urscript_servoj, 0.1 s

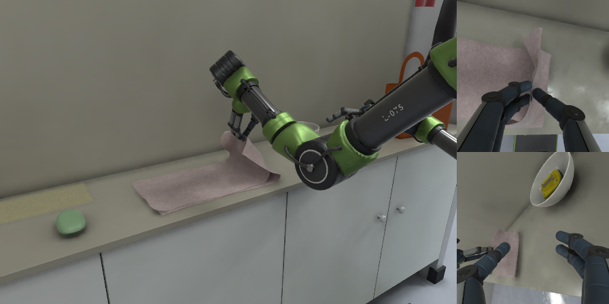R joints 8 3 106 91 -61 77, 638 -112 112, 74 52 -42, 0 -63 -78, 70, tips 0 -44 145, 12 43 147, -12 43 147. L joints 8 37 86 51 -103 97, 713 209 129, 32 -11 -94, 0 -99 12, 0, tips 0 8 146, 12 -10 148, -12 -8 148. Torso joints 556. Camera -109 766 436, 80 -49 -35, -53 -85 -1
servoj([0.1329, 0.0476, 1.8439, 1.5967, -1.0583, 1.3426]) # right
rq_move(114) # right
set_thumb([0.000, -0.044, 0.145]) # right
set_index([0.012, 0.043, 0.147]) # right
set_middle([-0.012, 0.043, 0.147]) # right
servoj([0.1467, 0.6487, 1.5001, 0.8816, -1.8062, 1.6968]) # left
rq_move(255) # left
set_thumb([0.000, 0.008, 0.146]) # left
set_index([0.012, -0.010, 0.148]) # left
set_middle([-0.012, -0.008, 0.148]) # left
set_torso([0.556])

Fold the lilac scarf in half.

servoj([0.2570, 0.6888, 1.4568, 0.9395, -1.8711, 1.6384]) # left
rq_move(254) # left
set_thumb([0.000, -0.012, 0.137]) # left
set_index([0.012, 0.007, 0.141]) # left
set_middle([-0.012, 0.008, 0.140]) # left
